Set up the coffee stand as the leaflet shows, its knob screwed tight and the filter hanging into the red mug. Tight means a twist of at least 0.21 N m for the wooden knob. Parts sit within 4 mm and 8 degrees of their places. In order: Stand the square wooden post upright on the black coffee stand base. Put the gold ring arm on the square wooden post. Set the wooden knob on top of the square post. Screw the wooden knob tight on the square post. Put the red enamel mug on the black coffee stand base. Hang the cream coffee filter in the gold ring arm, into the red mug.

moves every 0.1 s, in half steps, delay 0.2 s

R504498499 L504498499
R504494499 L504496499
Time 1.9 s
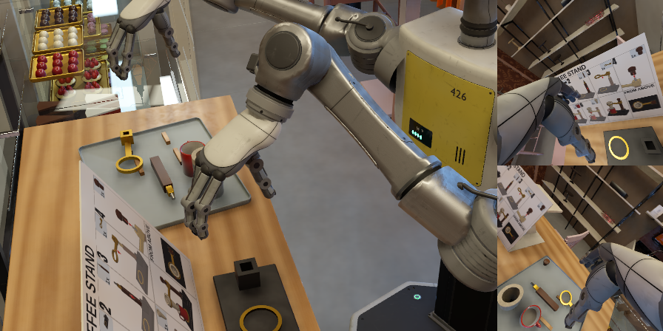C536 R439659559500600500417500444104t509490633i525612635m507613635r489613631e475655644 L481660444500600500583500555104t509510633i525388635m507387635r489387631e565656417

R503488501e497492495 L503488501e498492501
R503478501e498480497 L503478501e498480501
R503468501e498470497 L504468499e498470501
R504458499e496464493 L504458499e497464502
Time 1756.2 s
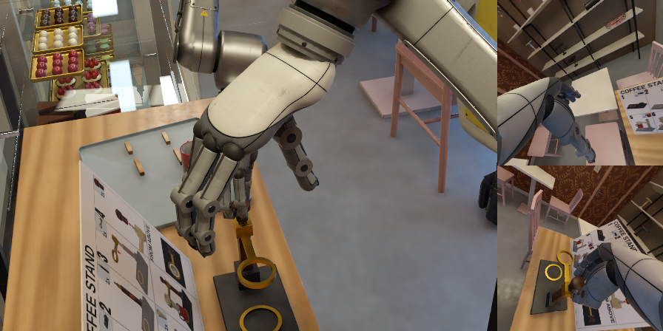C536 R483680471500600500473500404025t515529634i526570635m507570636r489543571e485583568 L491603374500600500583500556104t509510633i525388635m507387635r489387631e575600347

Rt501514496i499494498m499492497r500500497
Rt501514496r500500497
Rt501515496i499494498m499492497r500500497
Rt500507498i499497499m500496498r500500499
Rt500499500i500501500m501500500r500500502
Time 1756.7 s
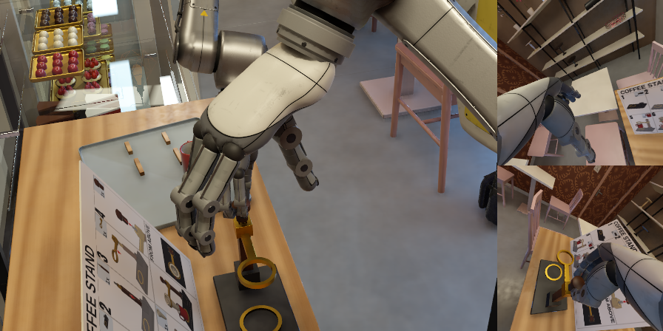C536 R483680471500600500473500404022t515531634i525569635m506569635r489543568e485583568 L491603375500600500583500556104t509510633i525388635m507387635r489387631e575600347

Rm501501500r500500502
Rt500499500i500501500m500501500
Rt500499500i500501500m500502500
Rt500499500i500502500m500502500
Rt499496500i500504500m500504500
Rt500497500
Rm500504500r500500501
Ri500502500r500500502
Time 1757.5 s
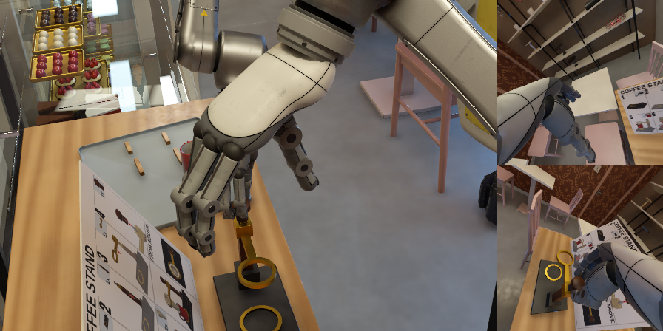C536 R483680471500600500473500404031t515526634i525573635m507574635r489543569e485583568 L491603374500600500583500556104t509510633i525388635m507387635r489387631e575600347

hold
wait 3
Rt500503500i500499500m500497500
Rt501504500i500497500m500495500
hold
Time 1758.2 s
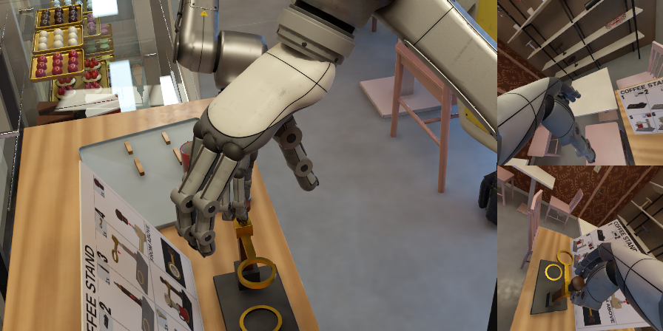C536 R483680471500600500473500404034t515526634i525576635m507576635r489543571e485583568 L491603374500600500583500556104t509510633i525388635m507387635r489387631e575600347

Rt500503500i500497500m500495500
Rt500503500i500497500m500496500
Rt500498500
Ri500497501m500500499
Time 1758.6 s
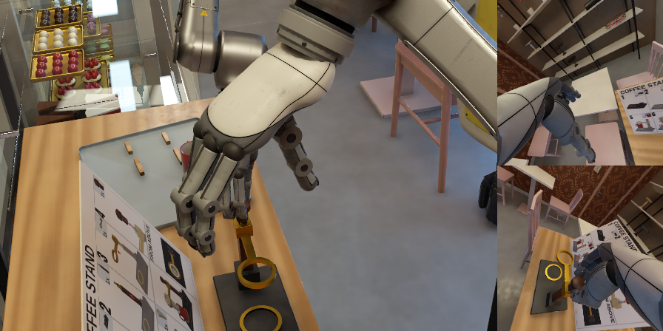C536 R483680471500600500473500404027t515529634i525572635m507571635r489543571e485583568 L491603375500600500583500556104t509510633i525388635m507387635r489387631e575600347

Rt500504499i500501500m500498499
Rt501514497i499496499m500493498r500500498
Rt502523494i499492497m499489496r500500497
Rt502523493i499491497m499488495r500500497
Rt501516496i500494499m499491497r500500497
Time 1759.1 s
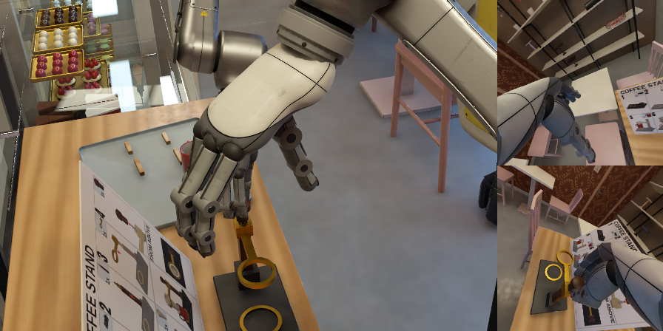C536 R483680471500600500473500404023t515531634i525570635m507569635r489543569e485583568 L491603375500600500583500556104t509510633i525388635m507387635r489387631e575600347

Rt501515496m500491497r500500497
Rt501515496r500500497
Rt501514496i499495498m500492497r500500497
Rt500507498i499498499m500496498r500500499
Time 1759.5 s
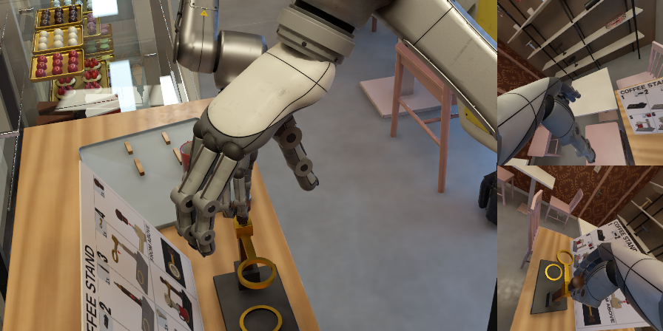C536 R483680471500600500473500404022t515531634i526569635m507569635r489544565e485583568 L491603375500600500583500556104t509510633i525388635m507387635r489387631e575600347

Rt500501500i500501500m499500500r500500502
Rt500499500m500501500
Ri500501500
Ri500501500m500501500
Rt500499500i500502500m500501500
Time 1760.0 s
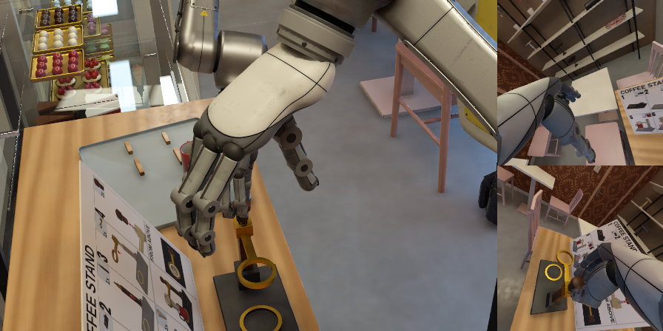C536 R483680471500600500473500404025t515529634i526570635m506570635r489543566e485583568 L491603374500600500583500556104t509510633i525388635m507387635r489387631e575600347

Rt499496500i500505500m500506500
Rt499495500r500500502
Rr500500504
Rt500499500i500502500
hold
Rr500500501
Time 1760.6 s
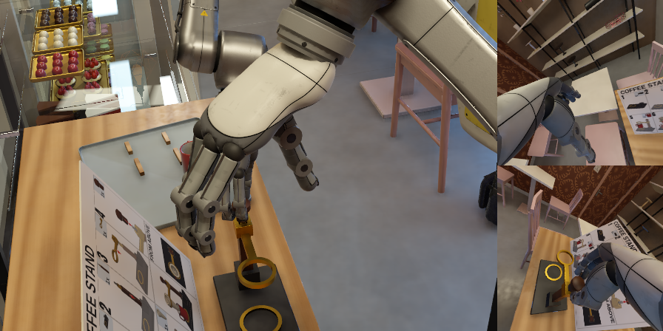C536 R483680471500600500473500404036t514524634i526576635m506576635r489543569e485583568 L491603374500600500583500556104t509510633i525388635m507387635r489387631e575600347

Rr500500501
hold
Rt500503500i500498500m500497500
Rt501504500i500496500m500495500
Rt501504500
Rt501504500i500496500m500495500
Ri500496500
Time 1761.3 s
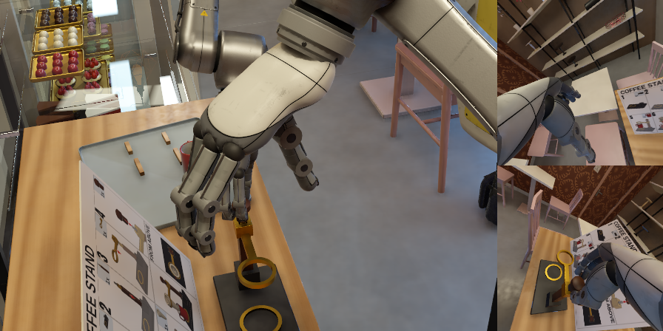C536 R483680471500600500473500404030t515528634i526574635m506573635r489544571e485583568 L491603374500600500583500556104t509510633i525388635m507387635r489387631e575600347

Rt500499500
Rt500504499i499500500m500498499
Rt501512497i499497499m500495498r500500497
Rt501511498
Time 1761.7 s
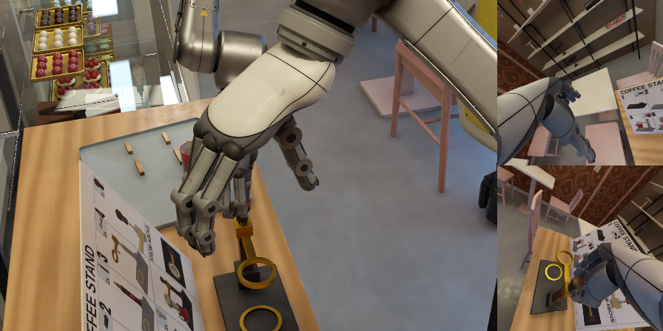C536 R483680471500600500473500404025t515529634i525571635m506570635r489544571e485583568 L491603374500600500583500556104t509510633i525388635m507387635r489387631e575600347

Rt501511498m500495498r500500497
Rt501512497i500496499m500494498r500500497
Rt501514496i499494499m500492497r500500497
Rt501514496r500500497
Rt501515496i499493498m500491497r500501497
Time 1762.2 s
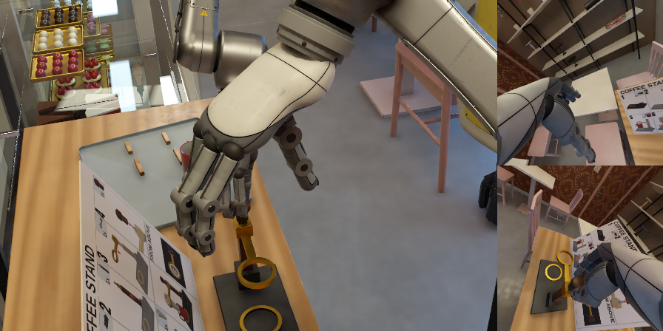C536 R483680471500600500473500404023t515531634i525570635m506570635r489544567e485583568 L491603375500600500583500556104t509510633i525388635m507387635r489387631e575600347

Rt501514496i500494498r500501497
Rt500507498i500497499m500496498r500500499
Rt500501500i500501500m500501500r500499502
Rt500499500
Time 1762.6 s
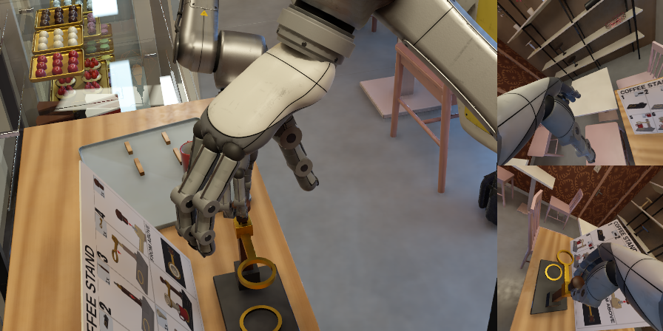C536 R483680471500600500473500404022t515531634i526569635m507569635r489544563e485583568 L491603375500600500583500556104t509510633i525388635m507387635r489387631e575600347

Ri499501500m500501500
Ri500501500m500501500
Rt500499500i500502500m500502500
Rt499496500i500505500m500505500
Ri500504500m500504500
Rm500503500r500500501
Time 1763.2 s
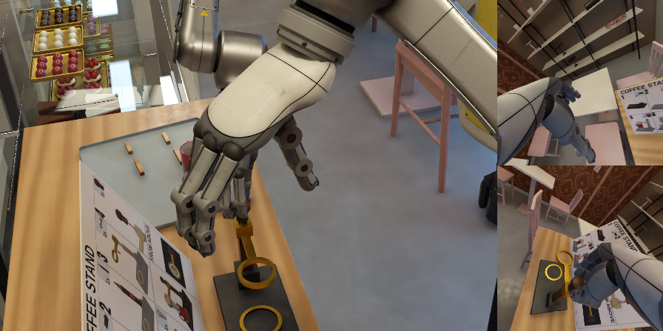C536 R483680471500600500473500404027t515529634i525572635m507571635r489543565e485583568 L491603374500600500583500556104t509510633i525388635m507387635r489387631e575600347

Rt500499500i500501500m500502500r500500503
Rr500500504
Rr500500504
Ri500501500r500500503
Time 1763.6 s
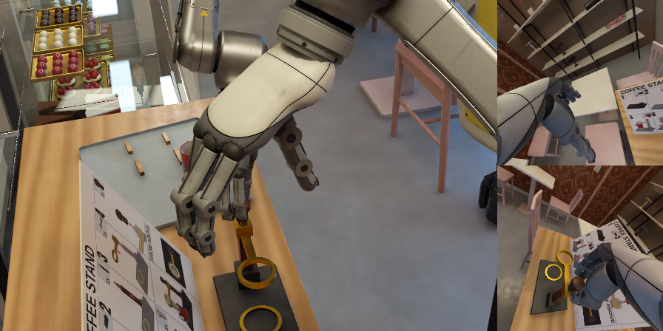C536 R483680471500600500473500404035t514525634i525576635m507576635r489543566e485583568 L491603374500600500583500556104t509510633i525388635m507387635r489387631e575600347

hold
Rt501503500i500498500m500496500r500500501
Rt501505500i500496500m500495500
Rm500495500
